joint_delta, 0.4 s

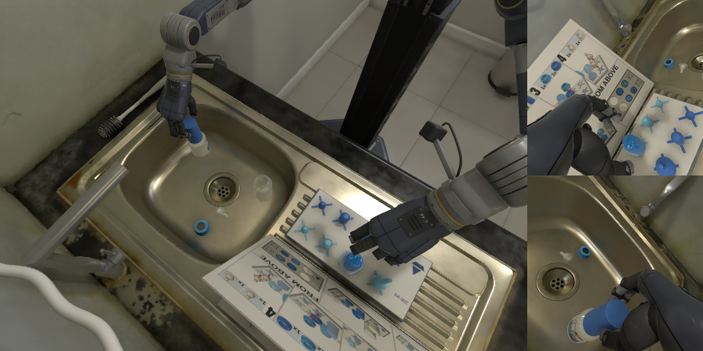R joints 56 51 -69 84 49 -67 -4, 567 -268 185, -3 -3 -100, 94 34 -4, 35, tips 15 21 124, 24 72 126, 6 70 125, -10 42 56, -22 42 51. L joints 52 56 -52 95 56 -87 -6, 541 259 308, 0 0 -100, -90 43 0, 56, tips 15 -11 125, 24 -82 126, 6 -82 125, -10 -40 66, -22 -39 59. Torso joints 637. Base. Camera 748 197 835, -28 -30 -91, -66 75 -4

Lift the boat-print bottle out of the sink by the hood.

R489530511553514455549486t501513497i499493498m500493498r500500500l501499500 L500499499500499501500499t500500500i500500500m500500500r500500500l500500500 B500500500
